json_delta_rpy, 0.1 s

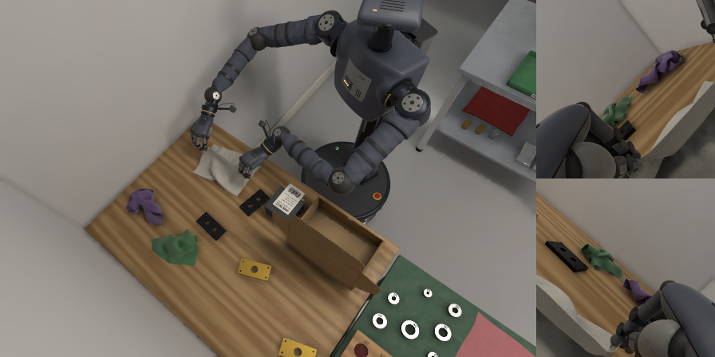R 683 -232 87, 33 29 -90, 73 53 44, 0, tips 11 53 122, 21 49 125, 1 51 126, -12 47 122, -27 49 110. L 601 -43 89, 44 3 -90, -90 2 -44, 0, tips 16 -49 124, 22 -55 127, 5 -43 123, -13 -47 122, -27 -49 109. Base. Camera 817 621 1386, -20 -40 -89, -85 52 -5

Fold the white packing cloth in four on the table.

{"right": {"position": {"x": -1.7, "y": -0.8, "z": -1.1}, "rotation": {"roll": 0.1, "pitch": -0.5, "yaw": 0.0}}, "left": {"position": {"x": -1.8, "y": -0.8, "z": -1.1}, "rotation": {"roll": 0.0, "pitch": -0.2, "yaw": 0.0}}}
